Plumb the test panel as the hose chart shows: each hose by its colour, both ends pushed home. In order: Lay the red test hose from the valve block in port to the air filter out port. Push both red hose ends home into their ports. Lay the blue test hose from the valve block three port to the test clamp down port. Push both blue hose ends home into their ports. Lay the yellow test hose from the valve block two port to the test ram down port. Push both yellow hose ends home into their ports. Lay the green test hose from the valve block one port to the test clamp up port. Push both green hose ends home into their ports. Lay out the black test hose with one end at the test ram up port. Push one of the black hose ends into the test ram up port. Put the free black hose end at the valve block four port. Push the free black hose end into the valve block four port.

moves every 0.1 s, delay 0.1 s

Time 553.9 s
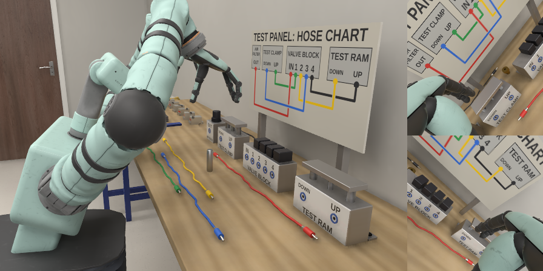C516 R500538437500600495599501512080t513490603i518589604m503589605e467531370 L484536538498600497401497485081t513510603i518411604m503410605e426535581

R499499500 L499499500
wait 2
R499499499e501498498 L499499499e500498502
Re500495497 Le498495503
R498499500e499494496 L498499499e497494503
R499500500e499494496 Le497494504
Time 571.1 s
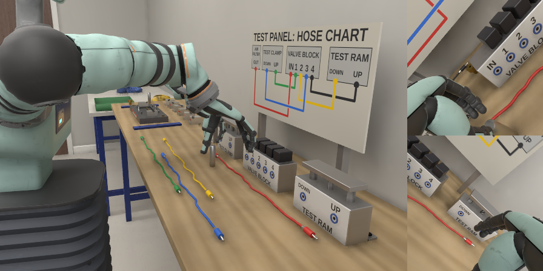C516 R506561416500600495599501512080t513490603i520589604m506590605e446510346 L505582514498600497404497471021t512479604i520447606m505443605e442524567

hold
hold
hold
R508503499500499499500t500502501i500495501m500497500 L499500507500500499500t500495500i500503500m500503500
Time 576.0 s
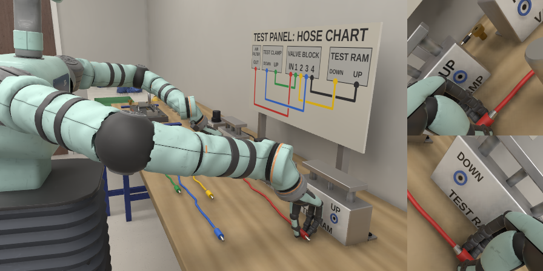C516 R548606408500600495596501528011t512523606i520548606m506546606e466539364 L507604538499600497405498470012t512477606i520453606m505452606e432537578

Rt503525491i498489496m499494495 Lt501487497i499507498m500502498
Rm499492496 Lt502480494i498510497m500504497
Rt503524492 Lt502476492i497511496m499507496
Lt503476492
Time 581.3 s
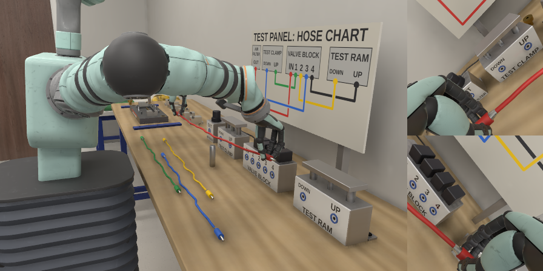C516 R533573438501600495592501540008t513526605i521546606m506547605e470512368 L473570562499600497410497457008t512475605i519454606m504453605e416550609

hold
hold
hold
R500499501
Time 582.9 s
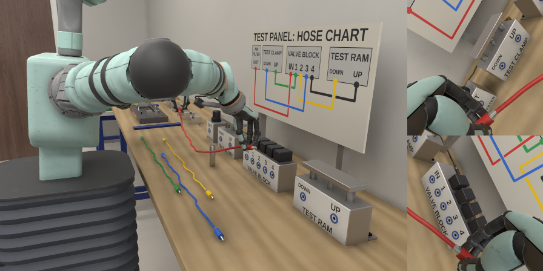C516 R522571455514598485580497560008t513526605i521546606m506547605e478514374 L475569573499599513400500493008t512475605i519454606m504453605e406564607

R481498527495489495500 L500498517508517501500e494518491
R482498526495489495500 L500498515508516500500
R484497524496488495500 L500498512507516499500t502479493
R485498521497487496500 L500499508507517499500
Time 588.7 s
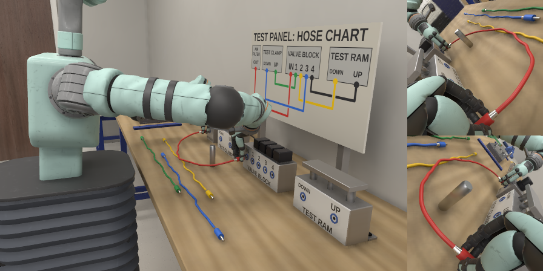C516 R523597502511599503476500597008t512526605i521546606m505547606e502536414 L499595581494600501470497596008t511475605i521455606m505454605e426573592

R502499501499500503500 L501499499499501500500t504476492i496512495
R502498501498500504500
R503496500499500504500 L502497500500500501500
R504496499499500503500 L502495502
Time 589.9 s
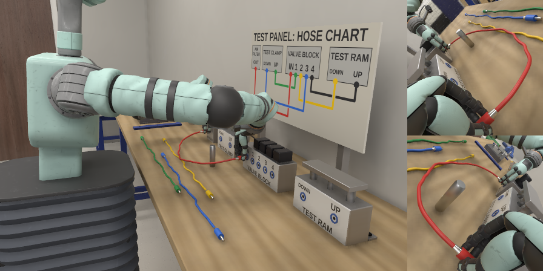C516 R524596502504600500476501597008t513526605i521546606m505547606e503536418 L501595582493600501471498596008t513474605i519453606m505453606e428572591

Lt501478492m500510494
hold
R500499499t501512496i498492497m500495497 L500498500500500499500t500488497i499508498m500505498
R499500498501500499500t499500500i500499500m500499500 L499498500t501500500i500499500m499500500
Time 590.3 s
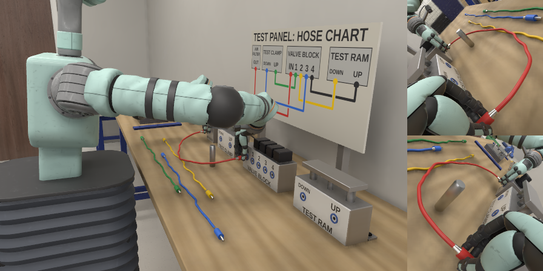C516 R524596502504600500476501597008t513526605i521546606m505547606e503536418 L501595582494600501471498596008t512474605i519454606m506454605e428572591

R497500497501500497500t500499500i500501500m500501500 L495499499501500497500t500501500m499499500
R492500495501499495500t500499500i500502500m500502500 L490500498502500494500t500501500i499498500m499498500
R487501493502498494500t501499500i499502500m500502500 L487501497503500493500t500502500i499498500m500498500
R485500493503498494500t501498500i500503500m500502500 L486500496503500492500t500503500i499497500m500498500
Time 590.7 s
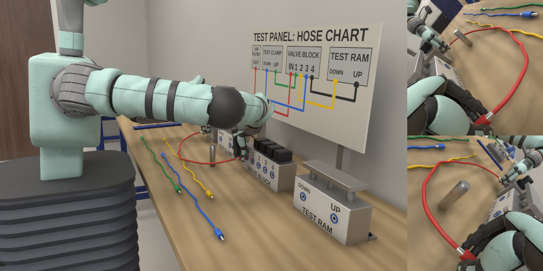C516 R523597501509600501475501597012t513524606i521549606m506550606e503536415 L499595582500600503471497596013t512476605i519451607m505451606e424575592

R489499495502499495500t500495499i499509499m499508499e499496493 L488500497502500494500t500505499i500490499m500492499
Rt500498499i499507499 Lt500502499i501492499m500492499
Rm500505499 Lt500500499i501495499m500495499
R500499500t500501500m500501500 Lt501498500
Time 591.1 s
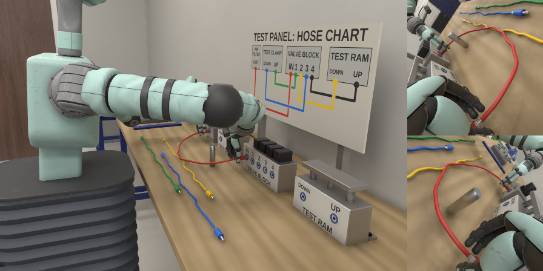C516 R520597500515599504474500597022t513521605i520556605m505557605e502534411 L495595581507600505471497596024t512480605i519443606m505443605e418580591

L500498499i501501500
Rt500507500i500495500m500496500 Lt500494500i501506500m501504500
Rm500495500 Lt500494500
Rt500506500i500495500 Lt500494500i500506500m500504501
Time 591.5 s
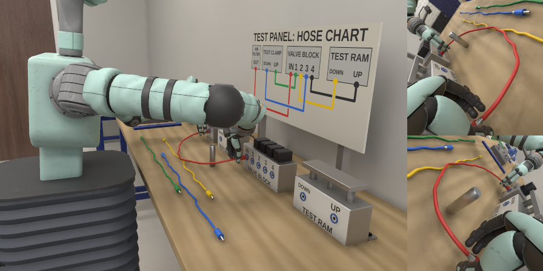C516 R520598500514599504474500597017t513524605i520554605m505555605e502534411 L496595581507600505471497596018t513476605i520446606m505445605e418579591

Rt500505500i500495500m500495500 Lt500495500i500506500m500504501
Rt500505500i500495500m500495500 Lt500495500i500506500m500505500
Rt500505500i500495500m500495500 Lt500495500i500507500m500506500
Rt499501500i500494500m500501500 Li500507499m500502499
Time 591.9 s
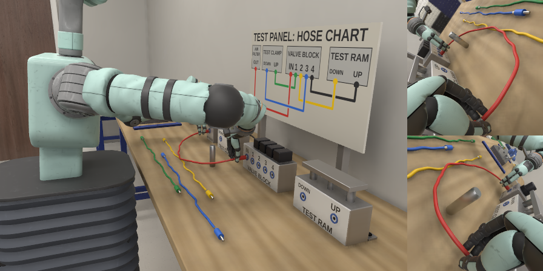C516 R520598500514599504474500597007t513530605i520548606m505550606e502534411 L496596581507600505471497596007t513471605i520453606m506449606e418579591

Ri500494499m500501499 Lt500499499i499508498
Ri500493499 Lt500492497i499506498m500505498
Lt501482494i497509497m499509497
Rt500513496i498494498m500495499 Lt502474490i496512495m499512495
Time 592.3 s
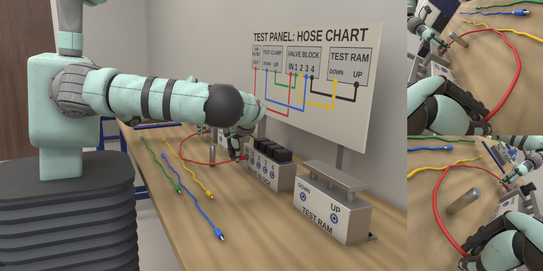C516 R520597500514599504474500597007t513528606i521544606m505551605e502534411 L496595581507600505471497596005t513471605i521456606m506451605e419579591

Rt502522492i496491496m500491497 Lt503472488i495513494m499513494
R500499499t503529487i495488494m499488495 L500498500
R502498500i496487494 L502498501i497514494
R506499501 L506498502i501515494
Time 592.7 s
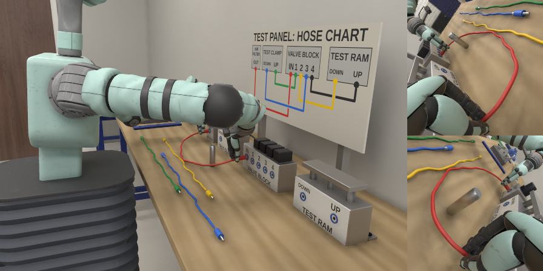C516 R520597500514599504474500597002t511531605i517545606m505548604e502535411 L495595581507600505471497596002t510470605i515455606m506454605e418579591

R511499503 L510499503
R513499504 L513500504t505473488
R515499505 L514500504i498516493
R516500505 L514500504
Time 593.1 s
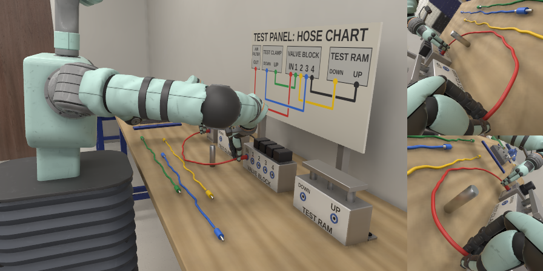C516 R521597501514599504473500596002t513531605i518544606m505549605e502536413 L498595581507600505471497596002t513469605i519455606m508453606e421578590

R517499505 L516500505
R517498505 L517500506
R517499505 L515500506
R515499504 L513500505
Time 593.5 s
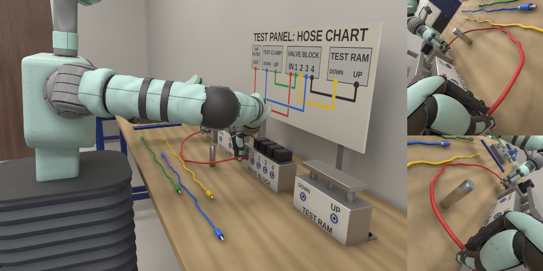C516 R524597501514599503473500596003t520532605i519546606m505549605e503537415 L500595582506600505471497596004t521469605i524454607m508451606e425576590

L510500504
R510498502 L507501502
R504498500 L501501500e496505498
R500498499 L497500499
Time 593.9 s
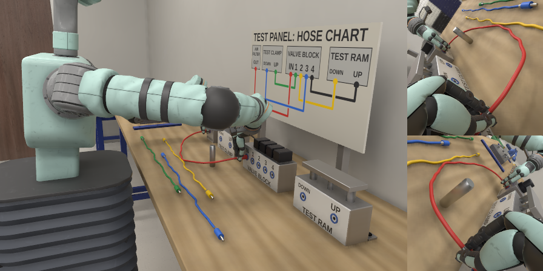C516 R524597501514599504473500596002t521533604i519546606m505550605e503537416 L501595582507600505471497596003t523469605i524455606m508451606e425576590

R497498498 L494500498
R496497498 L494500498
R496497498 L495498498
hold
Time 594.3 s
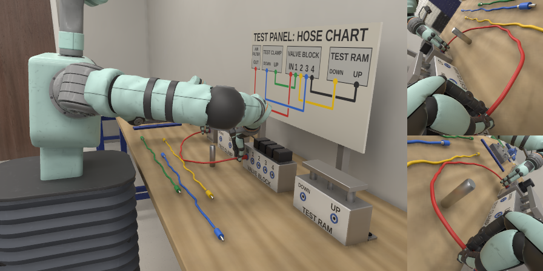C516 R524598501514599504474500596001t519533604i518545606m504550605e503536413 L500595582507600505471497596002t519469605i523456606m507452606e423578590

hold
hold
Rt498521490i499487494m500490495 L495498498t498476489i495512495m497511494
R496497498t496508496i500498498m500498498 Lt496490495i497503498m498503497
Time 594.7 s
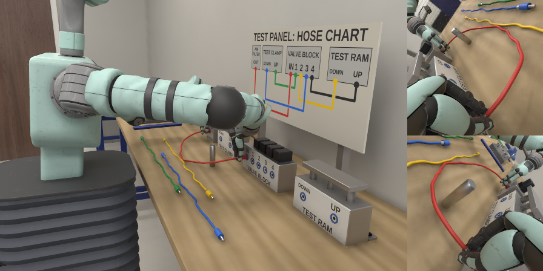C516 R524598501514599504474500596001t518533604i518545606m504550605e502535412 L499595582506600505471497596002t517469605i522456606m507452606e422578590

R495497498t495492500i501508500m501506500 L495497498t496505499i498490500m499493499
R495496499t496487500i500513500m501509500 L496496498t497511500i499486500m500490500
R497495499t497485500i501514499m501509500 L497495498t498513500i500486500m500490500
R498494499t498490500i501508499m500505500 L498494499t499509500i499491499m499494500
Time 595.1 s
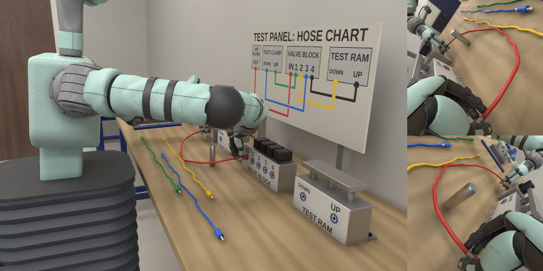C516 R522597501515599504474500596017t514525604i520554606m505556605e502535412 L498595581507600505471497596016t513475604i521447606m506445605e421578591

R497485498t499497500i500503500m500501500 L497486499t500503500i499496500
R493476497500502500500 L493475498500498500500i499499500
R483475494500507500500 L484473494499493500500
R476477489501512501500 L475477490499488500500m500501500e480501509
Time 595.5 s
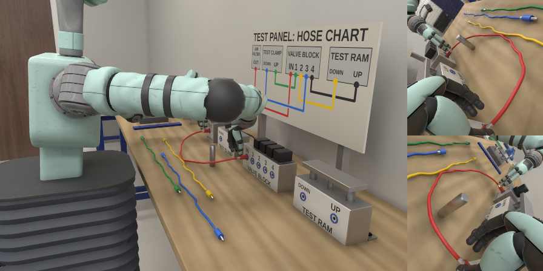C516 R520590500515599503477500597027t512520604i520559605m505559605e502531410 L496587581507600505468497595027t513481604i520441605m505441605e420576594

R478482484501516501500 L475483489499484500500e479506505
R485488479500517501500e491479479 L481489489498483501500e481507502
R495494475501517502500e489485478 L490495490498483501500
R503498472501518502500 L497499491498482501500
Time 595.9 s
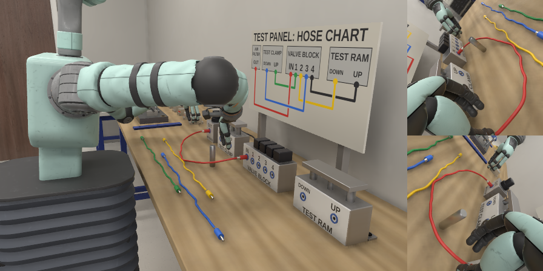C516 R512583492515599501501499600026t512520604i520559605m505559605e498521400 L487581577505600505446498584026t513480605i520441605m505442605e410577597

R506501469500518502500 L499500490498482501500
R506500468500517502500 L499500490499483500500
R506499468500517501500 L498500490499483500500
R505500468500518501500 L497499490499482501500e497507495
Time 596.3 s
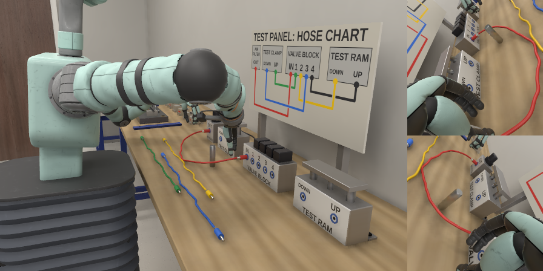C516 R515584479512599498528498596026t512520604i520559605m505559605e492518388 L487582574503600504425499566026t513480605i520441605m505442605e406581595

R505500469500518501500 L497499491499482501500
R506500470501517501500 L499500491498483500500
R506501470501517501500 L499500491499483500500
R506501470500518502500 L499500490499482501500e501504496
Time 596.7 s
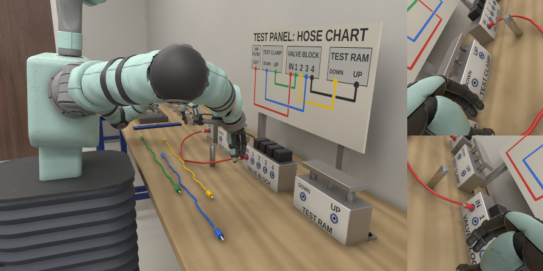C516 R518584465509600497554498584026t512520604i520559605m505559605e483516379 L486583571501600502410500543026t513480605i520441605m505442605e405583594

R506499470500518501500 L498500491499482500500
R506499469500517501500 L498500491499483500500
R506500469500517501500 L498500491498483501500
R506501469500518501500 L498500492498482501500
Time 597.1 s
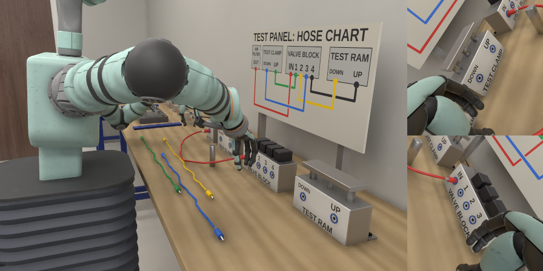C516 R521585451506600496574499567026t512520604i520559605m505559605e475514372 L485583568499600501401499517026t513480605i520441605m505442605e405584593

R506500469500518501500 L498500491499482500500e508500498
R505500469500518501500 L498499491499483500500e510500497
R505500470500517501500 L499499491499483501500e511498498
R505500472500516501500 L499500492499484501500e512496499
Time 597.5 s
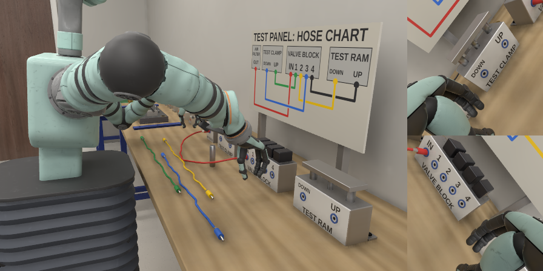C516 R524586438503600495590500543026t512520604i520559605m505559605e468512367 L484584565499600499401498489026t513480605i520441605m505442605e408583593

R504500477500513501500 L498500493499487500500e510497499
R502499484500509500500 L498499495499490500500e508498499
R501498493500505500500
hold
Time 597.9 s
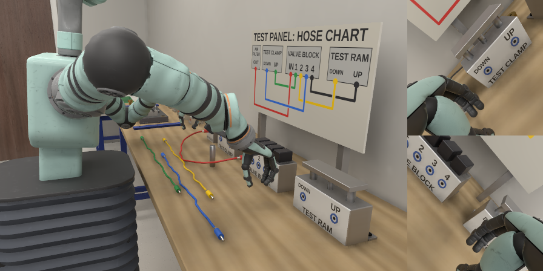C516 R526586429501600496596501527026t512520604i520559605m505559605e463510365 L483584563499600497404498471026t513480605i520441605m505442605e412582592

R499498500
L499499500500500500500
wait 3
R498498501 L498498501
L498498502
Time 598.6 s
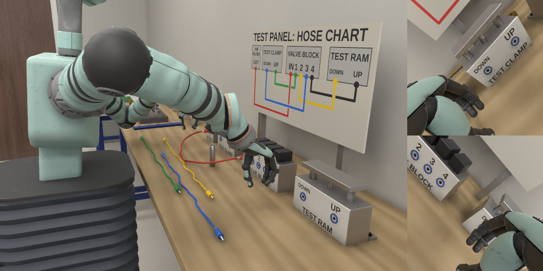C516 R526586428500600495596501526026t512520604i520559605m505559605e463510364 L483584562498600497404498471026t513480605i520441605m505442605e413581592

R499498501
hold
hold
hold
B492496500
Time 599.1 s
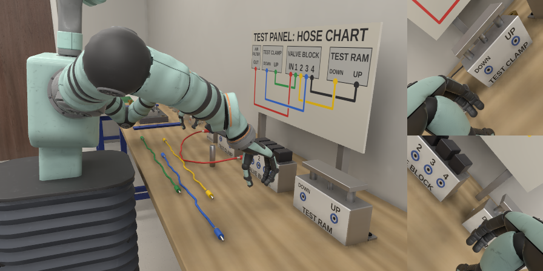C516 R526586429501600495596501526026t512520604i520559605m505559605e463510365 L483584563498600497404498471026t513480605i520441605m505442605e412581592

B479489500
B467482500
B458478500
B454476500
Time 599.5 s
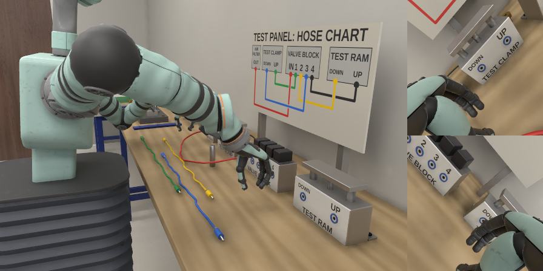C516 R520586423500600495596501526026t512520604i520559605m505559605e456510357 L477585557498600496404497471026t513480605i520441605m505442605e406581586

B457477500
B464481500
B476487500
B490495500
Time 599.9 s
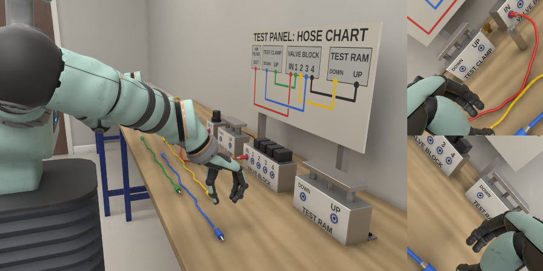C516 R504586405501600496596500526026t512520604i520559605m505559605e443510342 L461583539499600498404498471026t513480605i520441605m505442605e392581570

hold
hold
hold
hold
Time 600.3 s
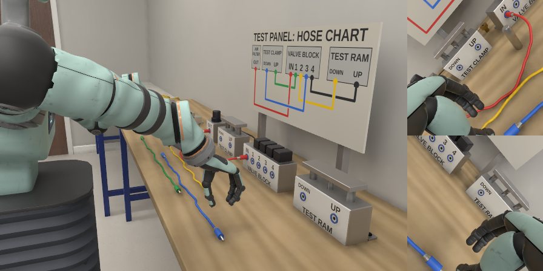C516 R503586405500600495596501527026t512520604i520559605m505559605e441510340 L460585539498600497404497471026t513480605i520441605m505442605e389581568

hold
hold
hold
hold
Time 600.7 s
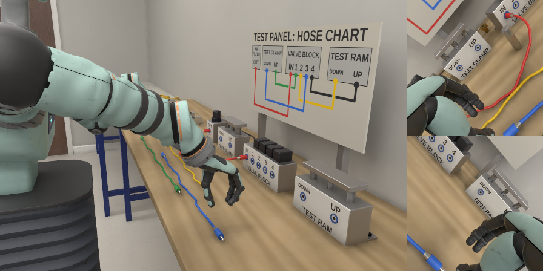C516 R502586404501600496596501526026t512520604i520559605m505559605e440510340 L459584538498600497404498471026t513480605i520441605m505442605e389581568

Le499491509
Le498474523
Le498462530
Le499457529
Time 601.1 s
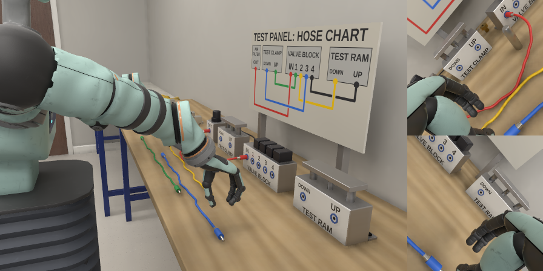C516 R503586405500600495596501526026t512520604i520559605m505559605e440510340 L460584539498600497404498471026t513480605i520441605m505442605e389576573

Le500456525
L499498500e501456520
Le501465514
hold
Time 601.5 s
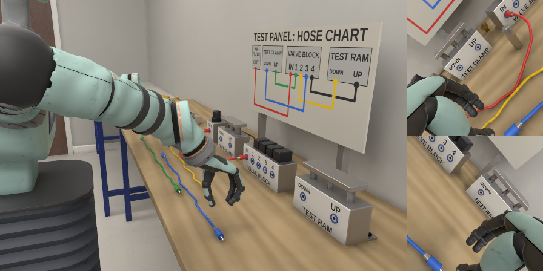C516 R503586404501600495596501526026t512520604i520559605m505559605e440510340 L460584539498600498404498471026t513480605i520441605m505442605e389557584

hold
hold
hold
R498510503 L499510500
